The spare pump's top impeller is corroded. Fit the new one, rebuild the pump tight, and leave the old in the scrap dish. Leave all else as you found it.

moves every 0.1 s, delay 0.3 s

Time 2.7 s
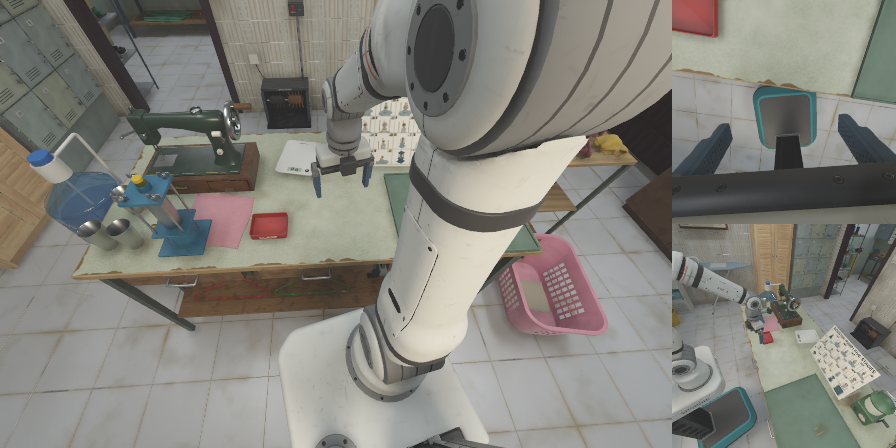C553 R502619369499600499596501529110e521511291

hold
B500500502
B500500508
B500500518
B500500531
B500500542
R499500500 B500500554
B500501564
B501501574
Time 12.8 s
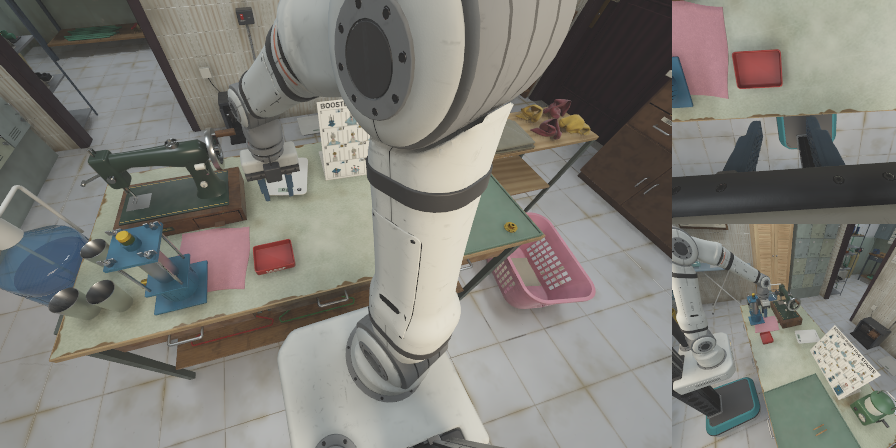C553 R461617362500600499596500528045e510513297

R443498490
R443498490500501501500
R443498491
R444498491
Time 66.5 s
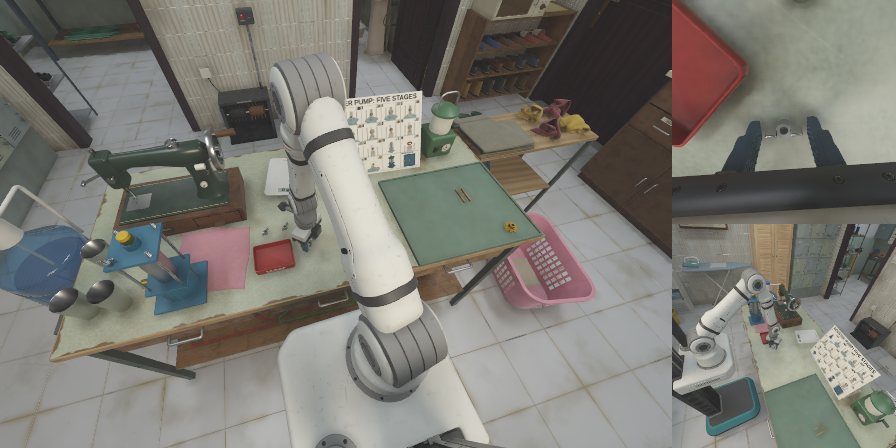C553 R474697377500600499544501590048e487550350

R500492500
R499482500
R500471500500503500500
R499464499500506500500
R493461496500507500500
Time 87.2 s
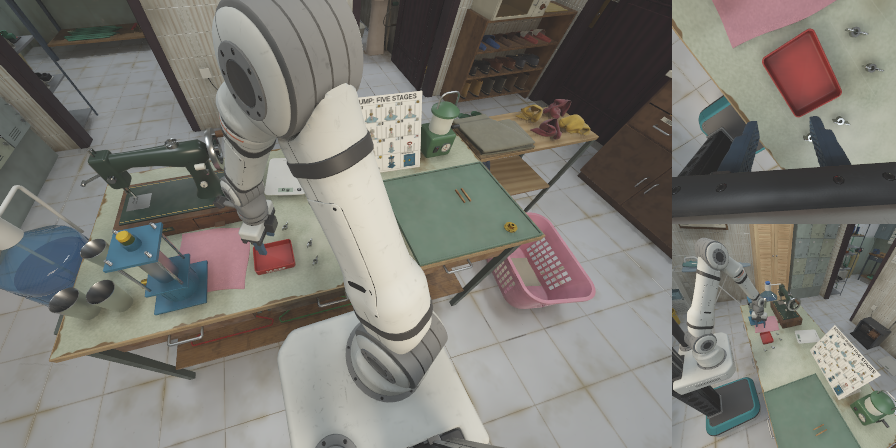C553 R446656352501600500518500598052e488523312

R453474491500493501500
R454474491499493500500
R454475490499493500500
R453475490500493500500
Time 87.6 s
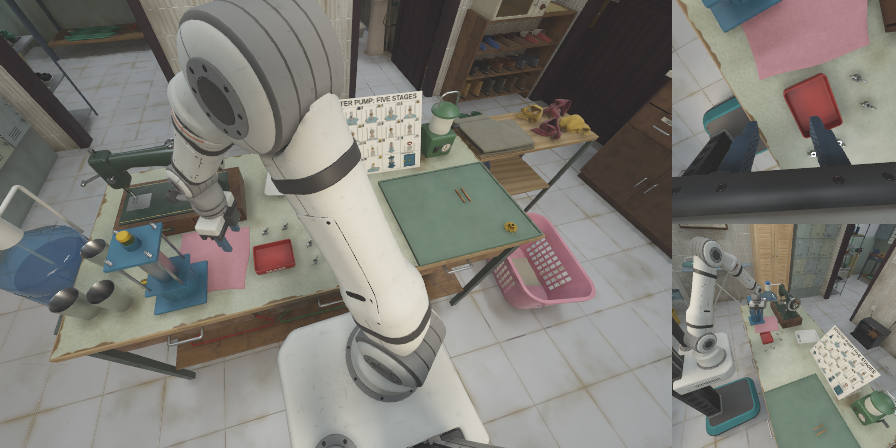C553 R426644348501600499508501600052e484523307

R452474491500493501500
R453474491500493501500
R455475490500493500500
R458477490500493500500
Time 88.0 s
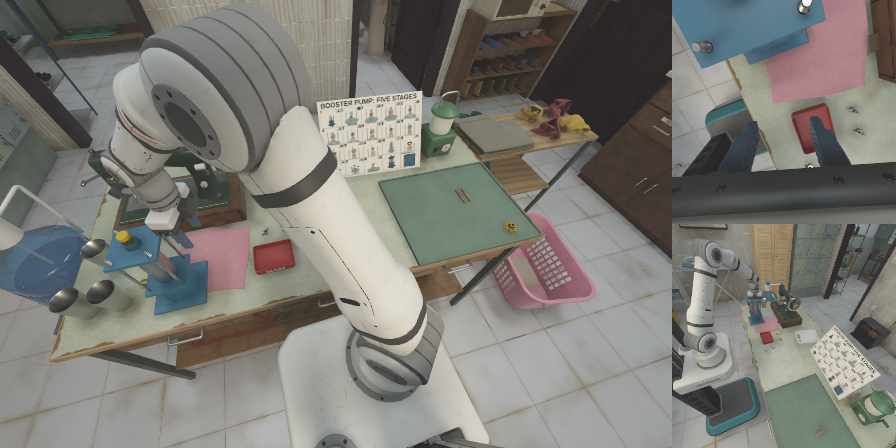C553 R406633343501600499498501600052e477526305

R461480492500493500500
R468485494500493501500
R475490495500494501500
R485499496500494500500
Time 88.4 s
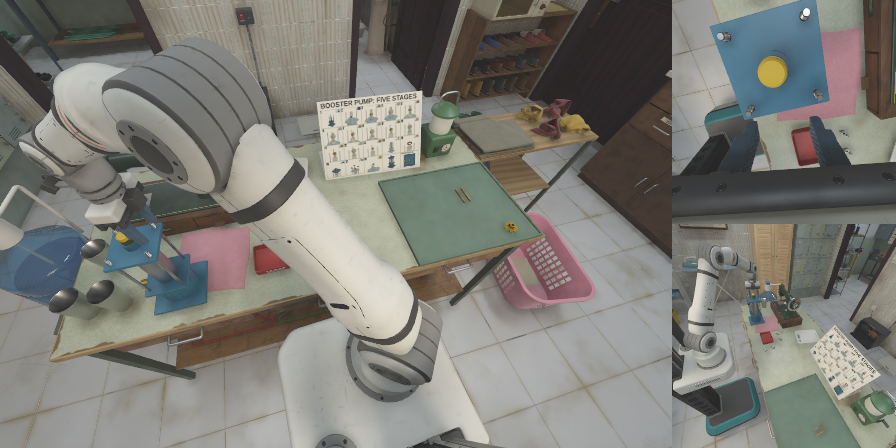C553 R387623339501600499487501599052e468531304

R493507498500494500500
R498507500
R500503500500498501500
hold
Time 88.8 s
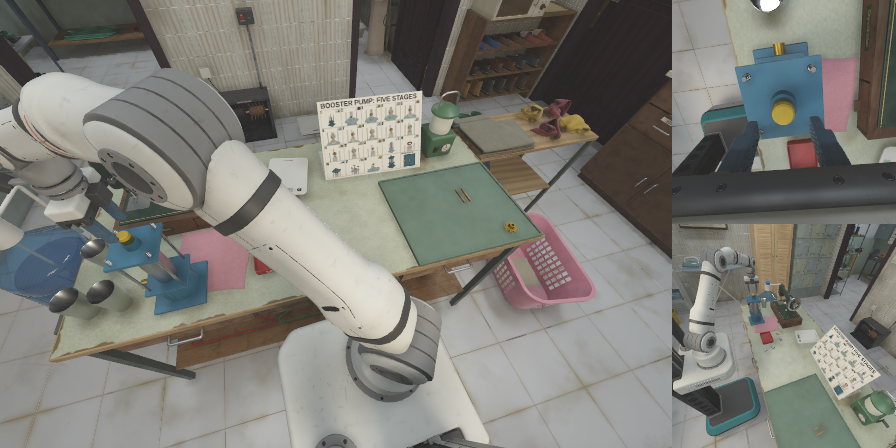C553 R376618337501600499478501598052e461537304

hold
R500507500
R500515500
R499519500
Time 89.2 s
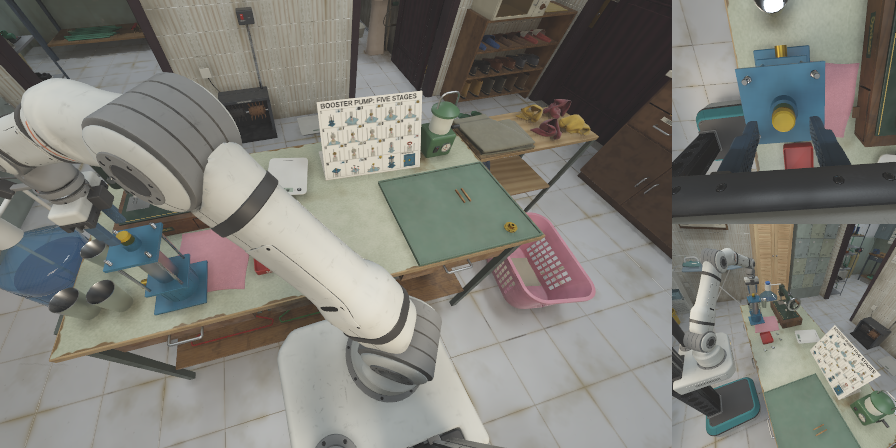C553 R375620336500600500474501597052e461537304

R499518500
R500515500
R500512500
R500509500
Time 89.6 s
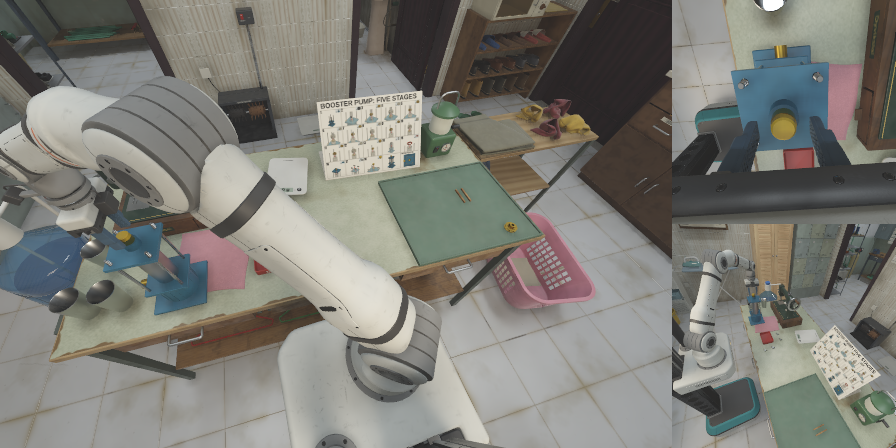C553 R375625336500600499474501597052e459538304

R500508500
R500506499
R500504499
hold
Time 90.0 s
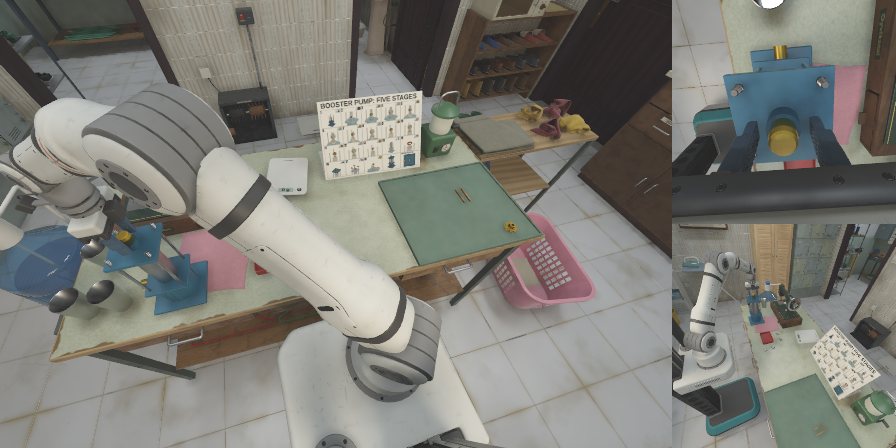C553 R375631336501600499474501597052e458540305

hold
R500500500500500500460
R500500500500500500460
R500500500500500500460
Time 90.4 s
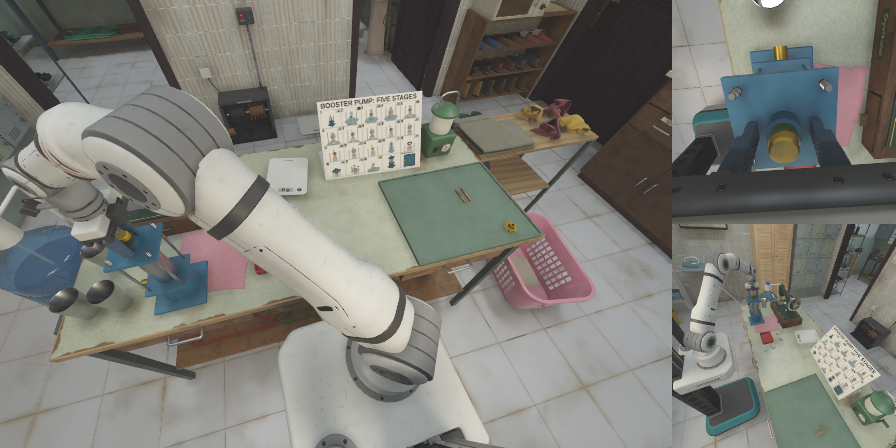C553 R375633336500600499474501597052e457540305

R500499500500500500460
R500499500500500500490
R500499500500500500490
R500499500500500500490
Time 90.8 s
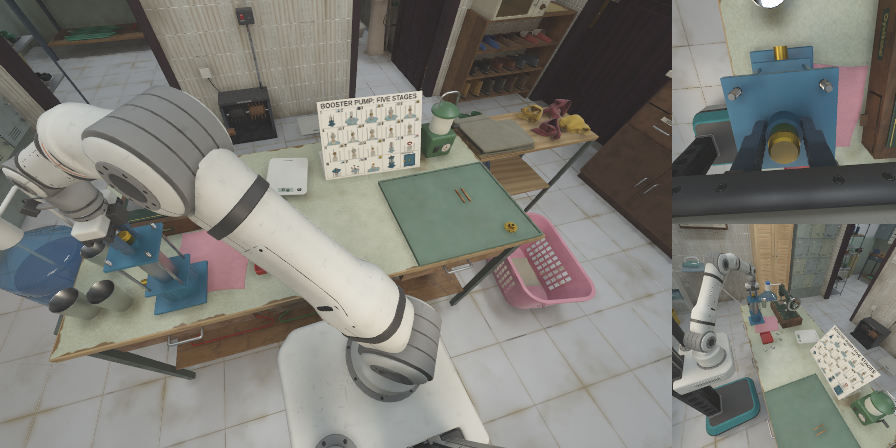C553 R375633336500600499474501597036e457540305

R500496500
R500493500
R500490500
R501486500
R501483500
R501479500
R501479500
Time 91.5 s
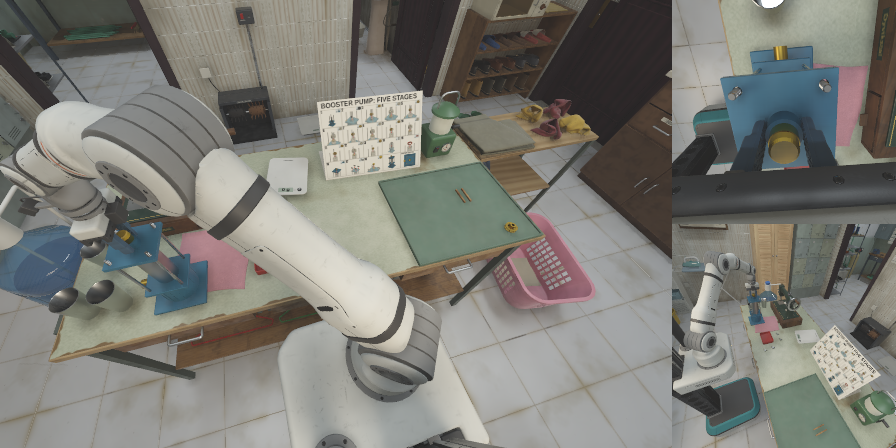C553 R375632336501600499474501597036e458540304

R501481500
R500488499
hold
hold
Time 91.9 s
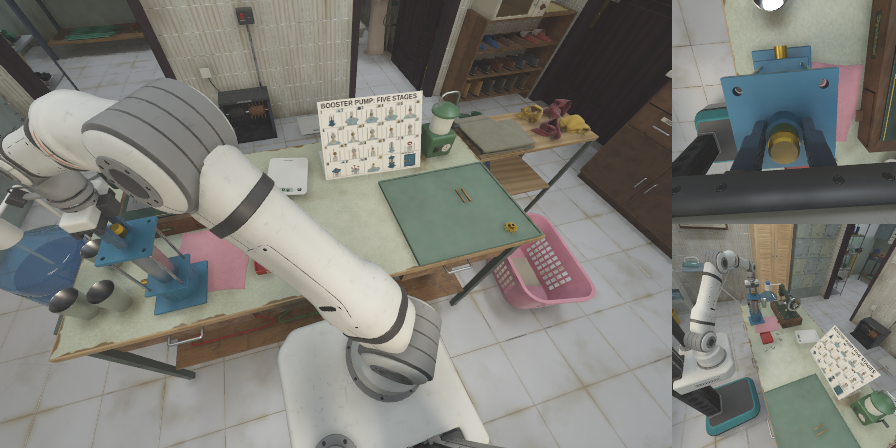C553 R375625336501600499474501597036e460538304

R501497500
hold
R501496500
hold
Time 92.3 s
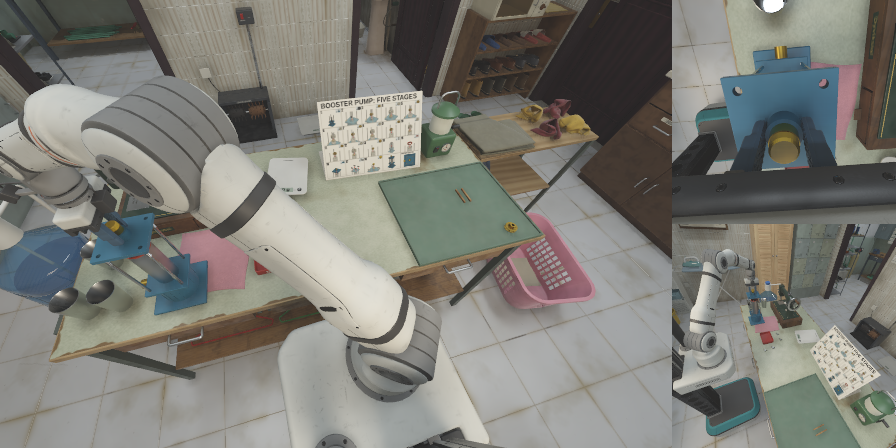C553 R375623336501600499474501597036e460538304

R501495500
hold
hold
hold
R503491501
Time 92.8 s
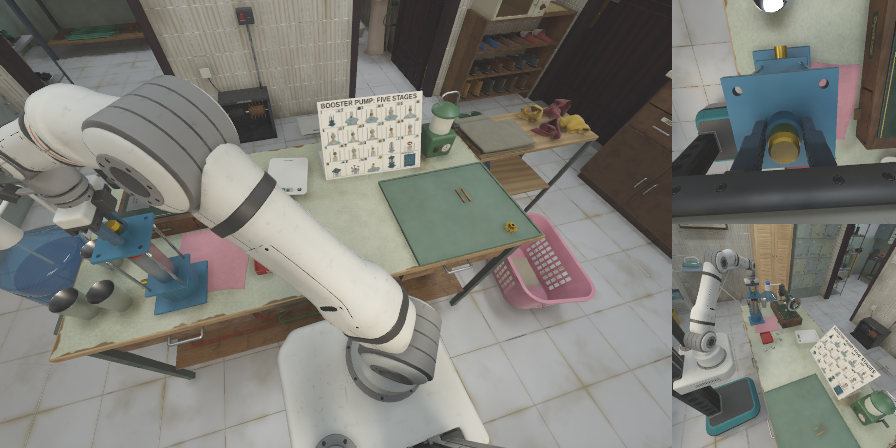C553 R375623336501600499474501597036e460538304

R506486503
R515485509
R525489515
R534492523
R540493528
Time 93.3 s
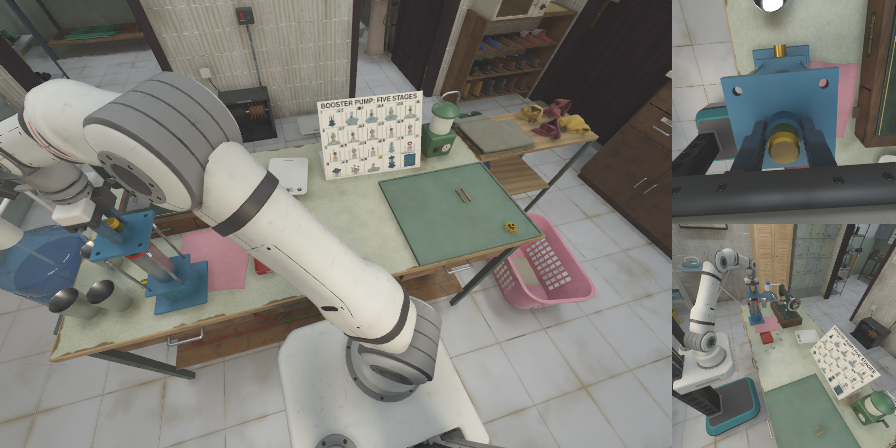C553 R376621337500600499474501597036e461537304

R545494530
R547495530
R548498530
R547502530
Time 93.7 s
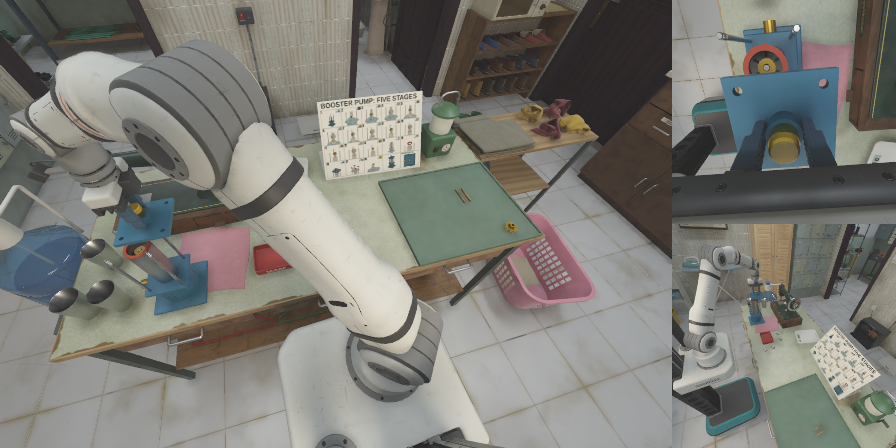C553 R389618346500600499474501597036e470531306

R546507529
R545511528
R544515527
R542519526
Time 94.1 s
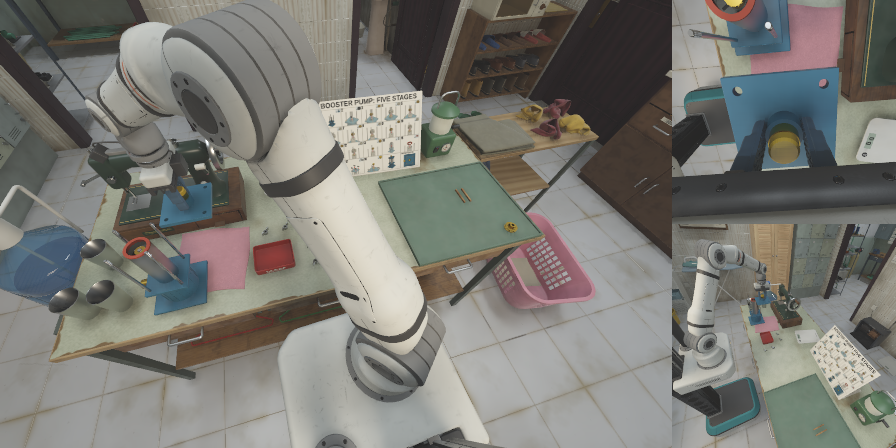C553 R408619359500600499474501597036e481525309

R540524525
R539528524
R539530524
R538531525
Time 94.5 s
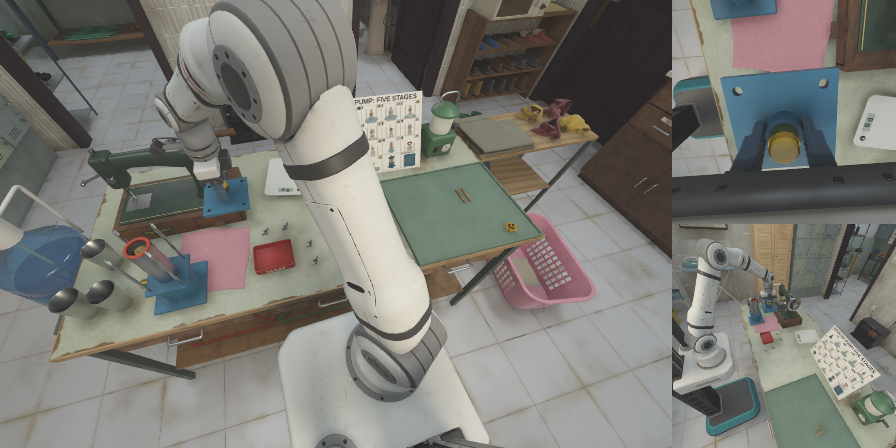C553 R426627371500600499474501597036e488524314

R536533525
R534536525
R533537523
R533538520
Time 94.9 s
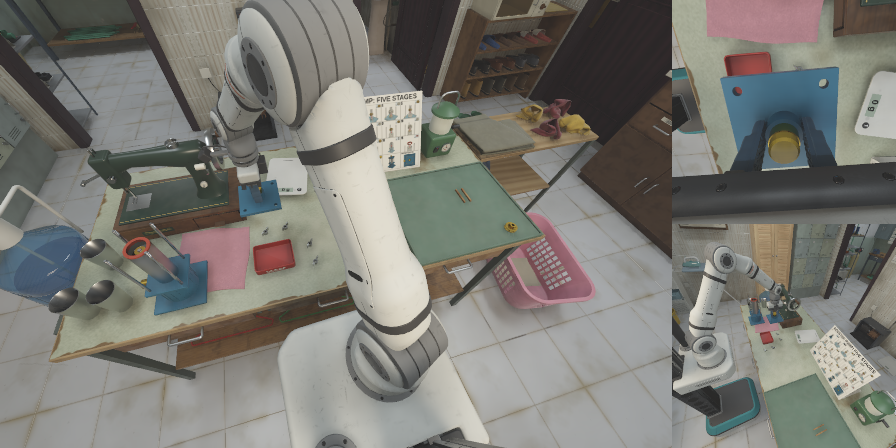C553 R443640382500600499474501597036e491527322

R532537518
R530537518
R530537519
R530537519
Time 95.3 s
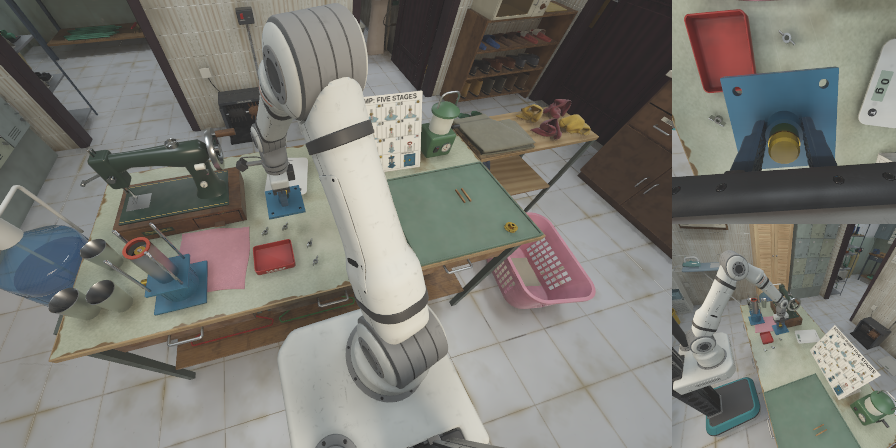C553 R457657392500600499474501597036e492533334

R527535518
R522533516
R515528511
R509523505
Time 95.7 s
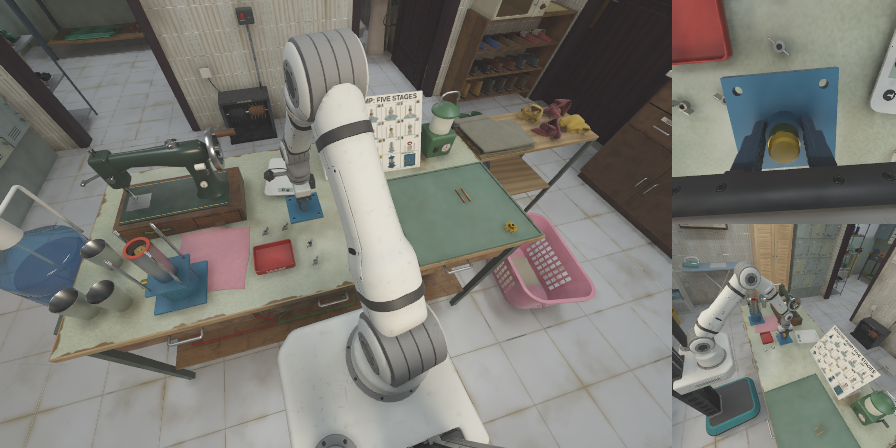C553 R470674400500600499474501597036e495543346

R504517502
R501513501
R500509500
R500506499
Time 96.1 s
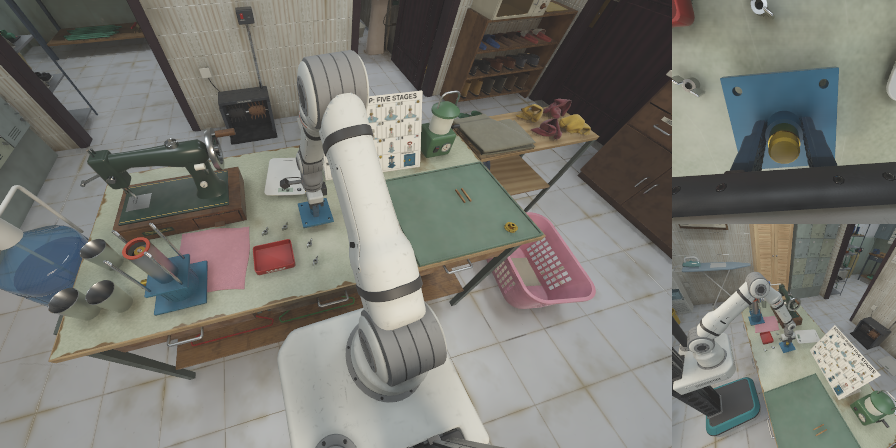C553 R477688405500600499474501597036e496552355

R500503499
R499502500
hold
R500497500
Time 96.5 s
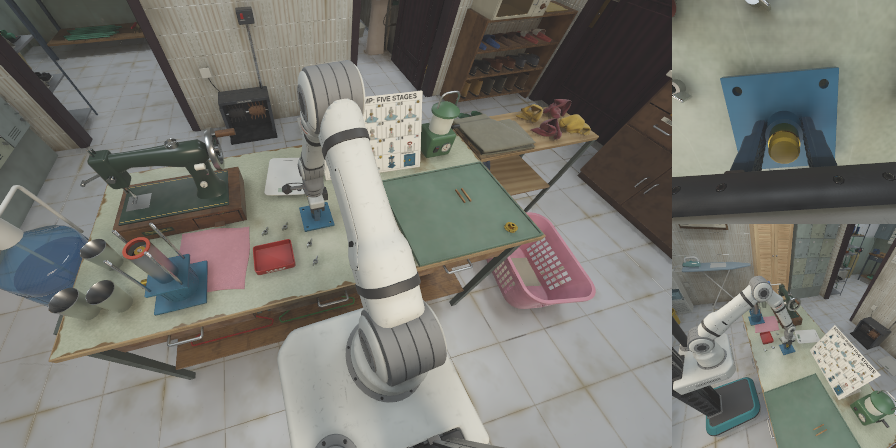C553 R477694405500600499474501597036e496556358

hold
hold
R500500499500500500516
hold
hold
